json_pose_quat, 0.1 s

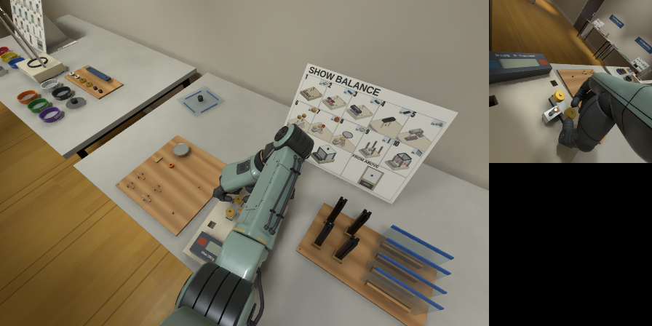R 515 355 51, -4 3 -100, -79 62 5, 16, tips 23 32 129, 23 81 130, 7 53 90, -13 48 80. Base. Camera 347 68 661, 34 50 -79, 80 -60 -3
{"arm": {"position": [0.515, 0.355, 0.051], "rotation": [0.013, 0.437, -0.899, -0.020], "gripper": 0.016, "thumb": [0.023, 0.032, 0.129], "index": [0.023, 0.081, 0.130], "middle": [0.007, 0.053, 0.090], "ring": [-0.013, 0.048, 0.080]}, "base": [0.000, 0.000, 0.000]}

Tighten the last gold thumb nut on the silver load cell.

{"arm": {"gripper": 0.008, "thumb": [0.023, 0.038, 0.128], "index": [0.024, 0.076, 0.130], "middle": [0.008, 0.053, 0.089]}}
